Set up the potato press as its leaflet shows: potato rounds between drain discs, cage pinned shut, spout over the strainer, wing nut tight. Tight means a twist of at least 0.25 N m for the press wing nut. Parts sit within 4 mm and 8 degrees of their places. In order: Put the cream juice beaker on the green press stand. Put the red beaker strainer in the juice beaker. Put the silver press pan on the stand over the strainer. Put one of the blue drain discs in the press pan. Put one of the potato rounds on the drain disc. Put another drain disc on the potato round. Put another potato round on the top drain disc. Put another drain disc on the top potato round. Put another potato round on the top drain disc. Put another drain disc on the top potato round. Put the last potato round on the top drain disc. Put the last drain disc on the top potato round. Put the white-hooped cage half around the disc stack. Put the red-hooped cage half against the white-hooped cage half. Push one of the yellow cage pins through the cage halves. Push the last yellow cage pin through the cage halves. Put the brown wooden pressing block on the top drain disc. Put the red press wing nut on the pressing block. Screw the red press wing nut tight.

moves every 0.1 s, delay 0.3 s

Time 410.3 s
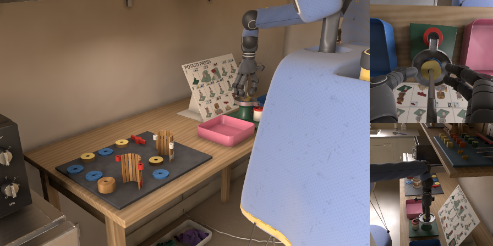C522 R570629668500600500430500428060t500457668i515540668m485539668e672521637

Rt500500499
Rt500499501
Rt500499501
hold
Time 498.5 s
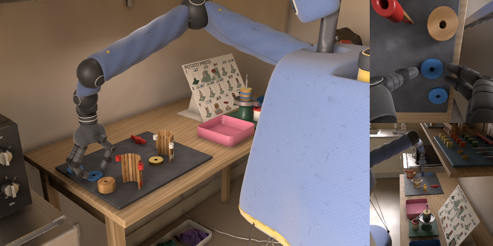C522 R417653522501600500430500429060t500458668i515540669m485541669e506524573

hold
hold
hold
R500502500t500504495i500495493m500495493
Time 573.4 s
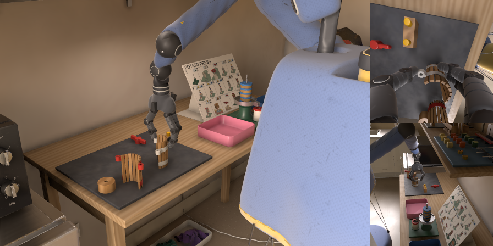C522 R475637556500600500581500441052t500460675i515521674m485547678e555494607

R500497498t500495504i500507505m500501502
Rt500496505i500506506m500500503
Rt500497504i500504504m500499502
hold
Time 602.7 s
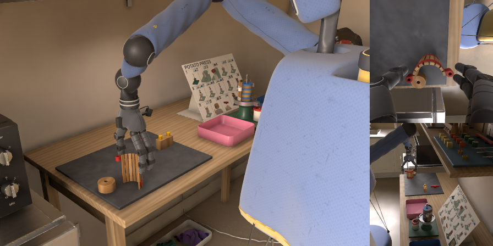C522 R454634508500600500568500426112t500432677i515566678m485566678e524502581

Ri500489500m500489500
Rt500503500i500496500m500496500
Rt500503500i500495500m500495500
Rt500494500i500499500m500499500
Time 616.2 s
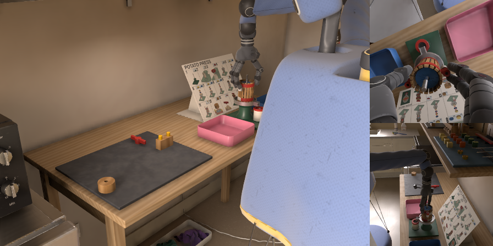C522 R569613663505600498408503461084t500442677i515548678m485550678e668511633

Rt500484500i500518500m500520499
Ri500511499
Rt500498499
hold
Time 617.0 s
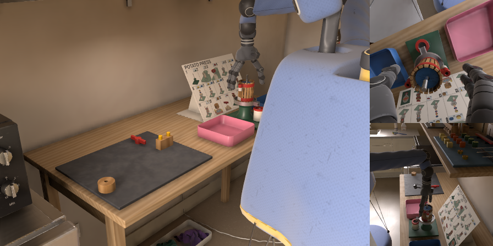C522 R569613663505600498408503461150t500412677i515585678m485585678e668511633

R500497499
hold
hold
hold
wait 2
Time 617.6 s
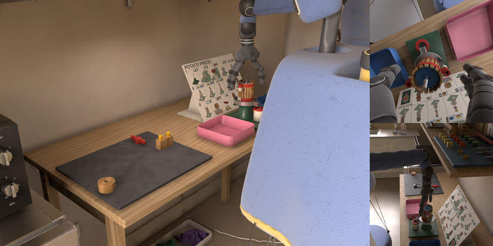C522 R569613663505600498408503461150t500413676i515586678m485585678e668511633

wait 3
R505497492500498501500
R512497485501495502500
R517496476502492503500e532511493
R516496470502490503500e532511492
R506497465501490502500e520507494
R495500464500491501500e506502498
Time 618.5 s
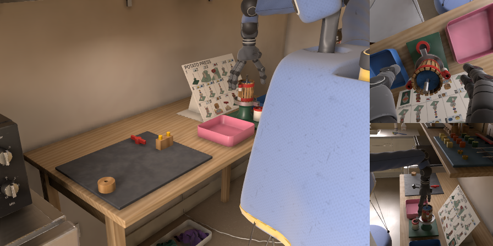C522 R571612661503600498409502458150t500413676i515586678m485585678e672512632

R489500470499493500500e497498500
R491500477499495500500e496498501
R496500486499497500500e499502501
hold
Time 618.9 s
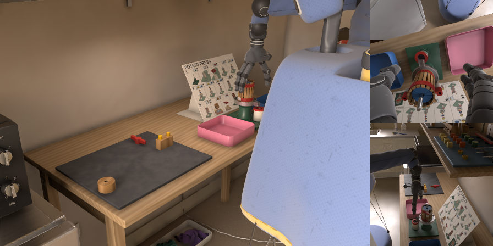C522 R574612648500600501416500446150t500413676i515586678m485585678e680514630

hold
hold
hold
R494499492500499500500t500505500i500495500m500496500
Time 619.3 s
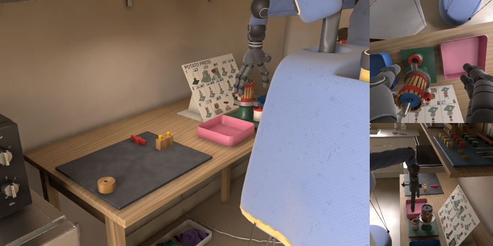C522 R572612642500600500419500441150t500413676i515586678m485585678e679513630

R487499485t500513500i500488500m500488500
R479500478500498500500i500488500m500488500
R472502474500497500500t500509500i500488500m500489500e475488505
R466503469500496500500t500505500i500488500m500489500e468485505
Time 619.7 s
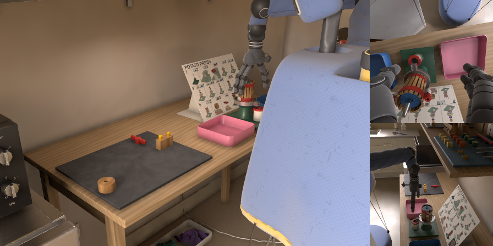C522 R572612641500600500419500441148t500414676i515585678m485584678e678513630

R463502465500496500500t500504500i500488500m500489500e464485505
R461503465500496501500t500505500i500488500m500489500e461488505
R460504467499496501500t500507500i500488500m500489500e459490505
R458506469499496501500t500508500i500488500m500488500e456492505
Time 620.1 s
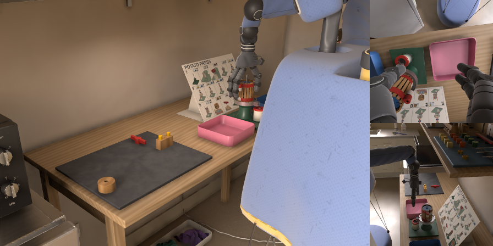C522 R561614631501600500421501438120t500427677i515569678m485570678e667506631

R457506470499496501500t500509500i500488500m500488500e454493505
R457507472t500509500i500488500m500488500e453495504
R457508475500498501500t500509500i500488500m500488500e453497503
R455508476500497501500t500509500i500488500m500488500e451499502
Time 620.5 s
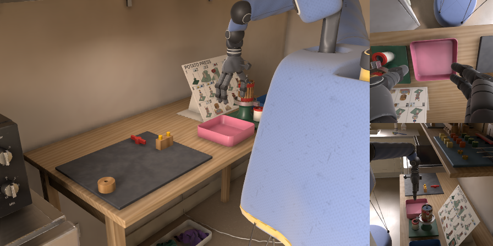C522 R544616618501600500425501434099t500434677i515555678m485556678e647500633

R453507476500497501500t500509500i500488500m500488500e450500501
R453508477499497501500t500512500i500488500m500488500e451502499
R454510478499497501500t500512500i500488500m500488500e451503498
R456510478500498501500t500512500i500490500m500488500e453504497
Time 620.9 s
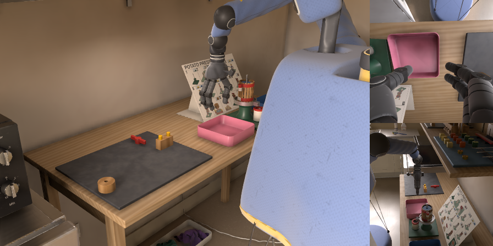C522 R526620607501600500428501431074t500445677i515541678m485542678e625497633

R456509477500498501500t500512500i500495500m500494500e453505495
R457510477500497501500t500512500i500496500m500495500e454507494
R456511478t500512500i500498500e453509493
R457512482t500501499i500497499m500497499e456510493
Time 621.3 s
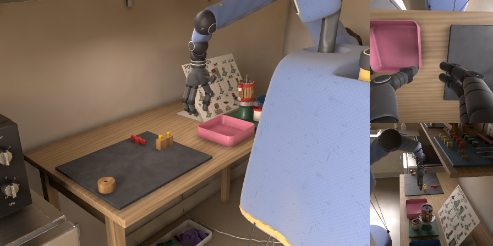C522 R507624598501600500431501428047t500459677i515527678m485528678e602496630

R463513486t500503499i500496499m500495499e462511494
R472511489t500501500i500499500m500499500
R481509491t500505500i500498500m500498500
R490504495t500507499i500497499m500497499
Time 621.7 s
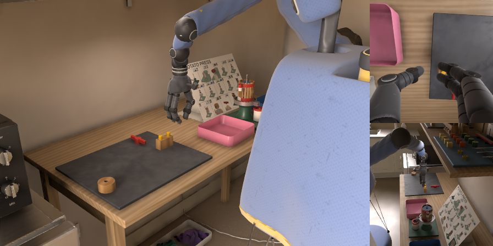C522 R489629589501600500433501426030t500471677i515524678m485524678e582499626

Rt500502500i500502500m500502500
hold
Rt500499501
hold
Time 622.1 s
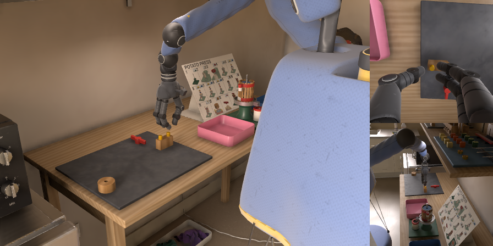C522 R480633586501600500432500426025t500474676i515521678m485521678e572502624

hold
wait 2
R500499499
hold
hold
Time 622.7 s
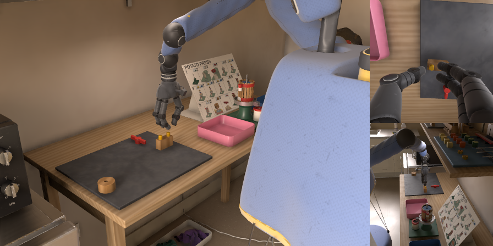C522 R480633586500600500432500426026t500475677i515523678m485523678e573502624

R500499499
Re501502500
Re502503499
Re503505499
R500497499e504506499
Re505507498
Re505508497
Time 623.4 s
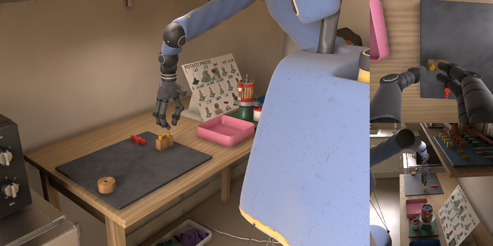C522 R480633586500600500432500426026t500475677i515523678m485523678e573502624

Re505510497
Re505510497
Re506511496
Re506511495
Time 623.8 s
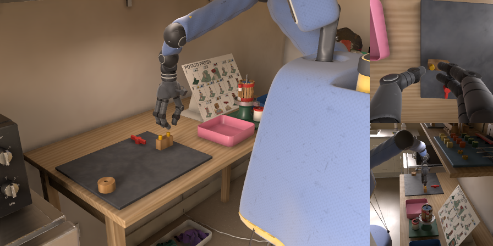C522 R480633586500600500433500426026t500475677i515523678m485523678e575504623

Re506512495
Re506512495
Re506513495
Re506513495
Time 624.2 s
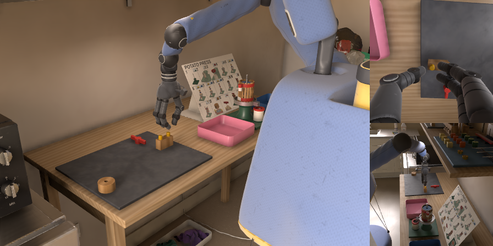C522 R480633586500600500432500426026t500475677i515523678m485523678e578508621

Re505512494
Re505512494
Re505513494
Re505513494
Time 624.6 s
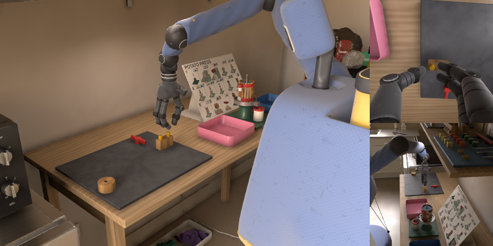C522 R480633586500600500432500426026t500475677i515523678m485523678e581513618

Re504512494
R500500498e503511495
Re503510496
Re502508497
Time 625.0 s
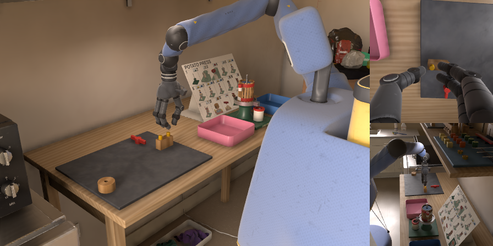C522 R480633586500600500432500426026t500475677i515523678m485523678e584517615

Re501507498
hold
R500500499e500504500
hold
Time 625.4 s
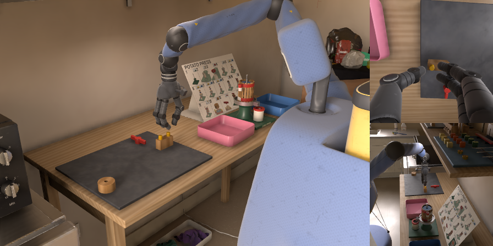C522 R480633586500600500432500426026t500475677i515523678m485523678e585521613

hold
hold
hold
R500499498
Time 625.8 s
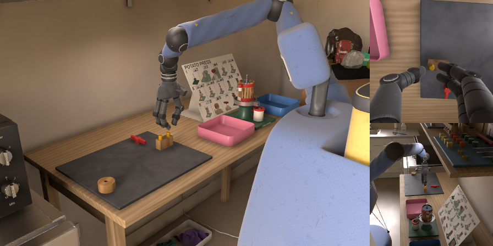C522 R480633586500600500432500426026t500475677i515523678m485523678e586522613

R499499496500499500500 B500499499
R497499493 B501498497
R495499491500499500500 B503497495
R493499489500499500500 B504497494
R492500486500498500500 B505495492
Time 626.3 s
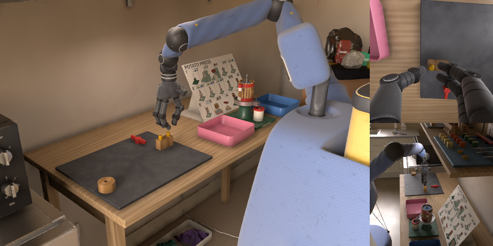C522 R480633586500600500433500426026t500475677i515523678m485523678e586522612

R491500482500498500500 B506494490
R490499479500498500500 B507493489
R488499476500497500500e484499491 B508492487
R486499474500497500500e483498490 B508491486
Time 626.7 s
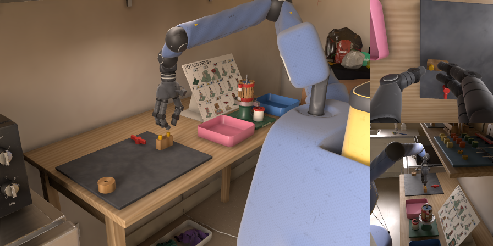C522 R480633586500600500433500426026t500475677i515523678m485523678e585522613

R486499473500497501500e482499490 B509491485
R485499471500497501500 B510490483
R484499469500496500500 B511489482
R483499468500496500500 B511488482
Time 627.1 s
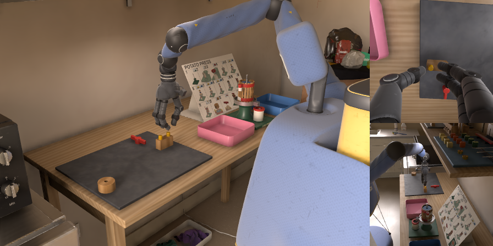C522 R480633585501600500433500426026t500475677i515523678m485523678e584521614

R482499466500496500500 B511488481
R482499465500496500500e477499486 B512488480
R482499465500496500500e477499485 B512487480
R481499464500496500500e477499485 B512487479
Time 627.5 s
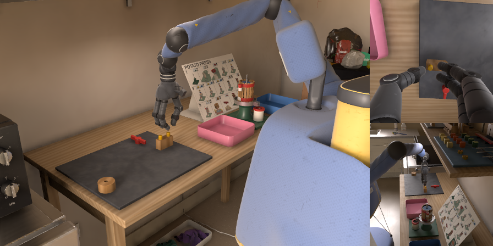C522 R479633585500600500433500426026t500475677i515523678m485523678e583520616

R482499465499496500500e477501487 B512487479
R481499464499496501500e477501487 B512487480
R482500466500496501500 B512488481
R483499466500496500500 B512488480
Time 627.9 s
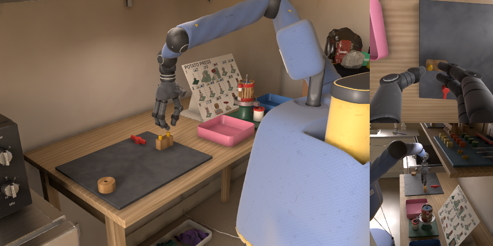C522 R479633585501600500433501426026t500475677i515523678m485523678e583519617

R483499468500496500500 B511488481
R483499468500496500500 B510489482
R485499471500497500500 B510490483
R485500472500497500500e483501488 B510490484
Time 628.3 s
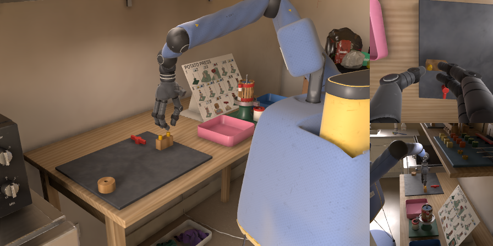C522 R479633585501600500433500426026t500475677i515523678m485523678e582519618

R486500475500497501500e485500488 B509491486
R488499478500497501500 B508492487
R490499479500497500500 B507493488
R491499482 B506494490
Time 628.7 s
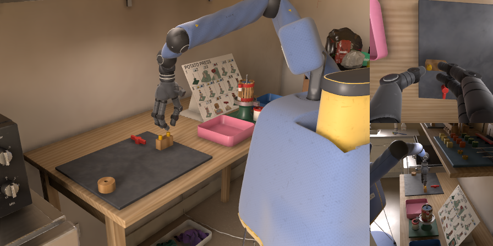C522 R479633584501600500433501426026t500475677i515523678m485523678e582519618

R492499485499498500500 B505494492
R494499488 B504495493
R496499491 B503497495
R497499494 B502499497
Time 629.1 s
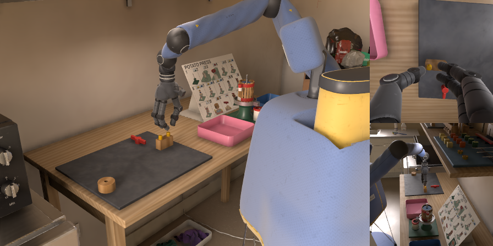C522 R479633584500600500433500426026t500475677i515523678m485523678e582519618

hold
hold
hold
hold
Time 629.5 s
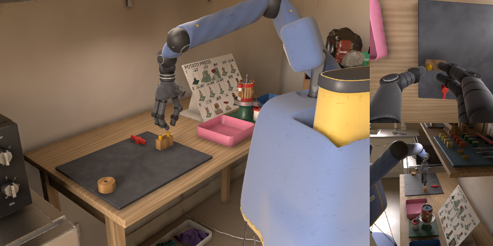C522 R479633584500600499433500426026t500475677i515523678m485523678e582519619

Re501497497
Re503490489
Re504484482
Re504483480
Re504484480
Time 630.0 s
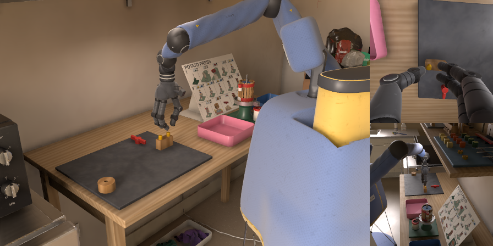C522 R479633584500600499433500426026t500475677i515523678m485523678e582519619

hold
Re501496495
hold
hold
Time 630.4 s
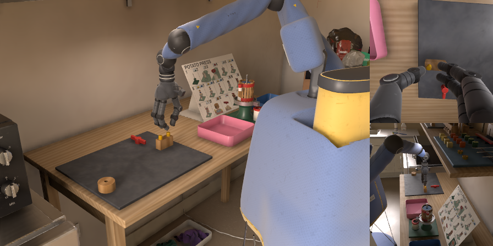C522 R479633584501600500433500426026t500475677i515524678m485523678e584512610

hold
R501501500
R501504502
R501507505
R500509506
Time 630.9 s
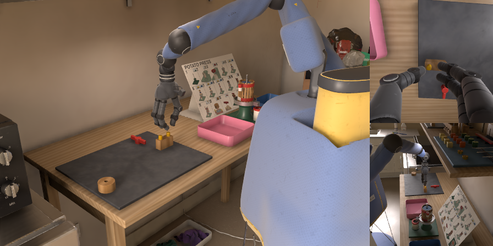C522 R479633584500600499433500426026t500475677i515524678m485523678e585510609

R500510505
R500510504
R500509502
R501507500
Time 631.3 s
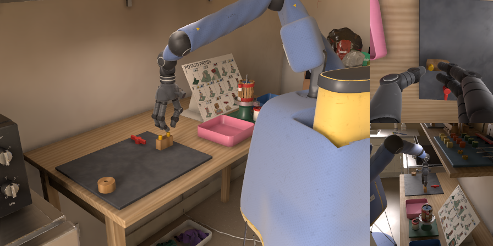C522 R479636586500600499433500426026t500475677i515524678m485523678e584512611

R501503499
hold
R500499500
hold
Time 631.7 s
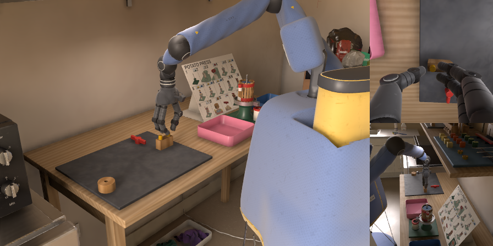C522 R479640588500600499433500426026t500475677i515524678m485523678e583514613

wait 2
R500502499
R500505499
R499507499
R499506499
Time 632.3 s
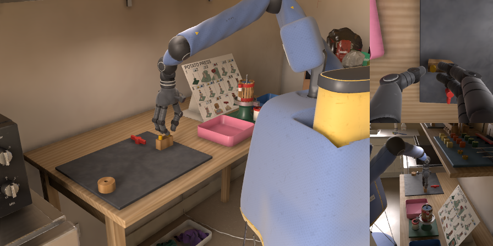C522 R479641588500600499433500426026t500475677i515524678m485523678e583514613

R499503499
hold
Ri500500501
Rm500501501
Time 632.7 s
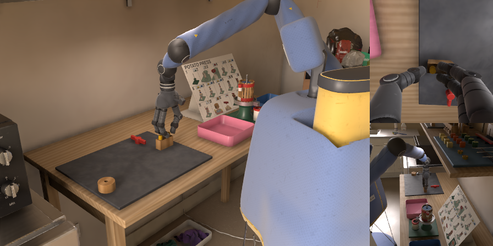C522 R479643588500600499433500426026t500475677i515523677m485523677e582516614

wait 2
R502501499501500500500
Ri500501501m500502501
R502502498
R502502498
hold
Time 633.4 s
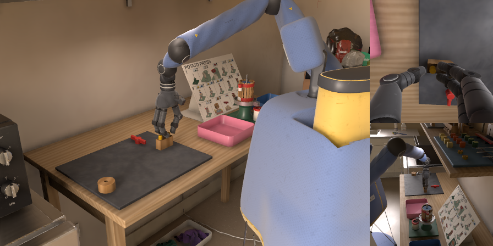C522 R479643588500600500433500426026t500475677i515523678m485523678e582516614

Ri500501500
R501502499
hold
Ri500501500
R501501499
R501500499
Re499499497
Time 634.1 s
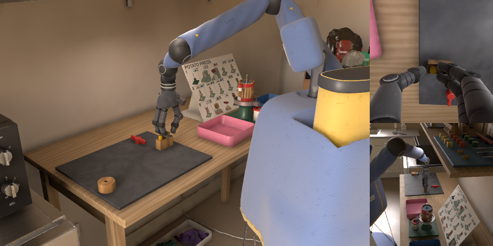C522 R479643588499600500433499426027t500475677i515524678m485524678e582515614

Rm500501500
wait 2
R500500498
R500499497i500499500
hold
Rm500500501
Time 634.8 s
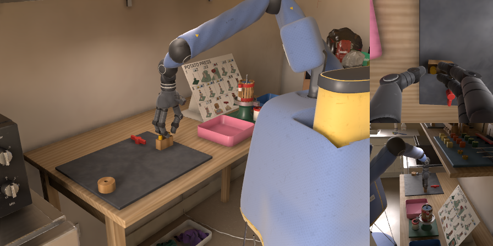C522 R479643588500600500433500426027t500475677i515524678m485524678e582515613

hold
hold
Rt500505500i500495500m500494500
hold
Rt500505500m500493499
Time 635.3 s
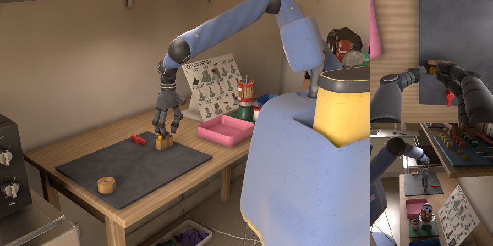C522 R479643587500600500433500426026t500475677i515523678m485524679e582515613

Rt500505500i500495500m500494499
Rt500505500i500495500m500494500
Rt500505500i500495500m500495500
Rt500505500i500495500m500495500
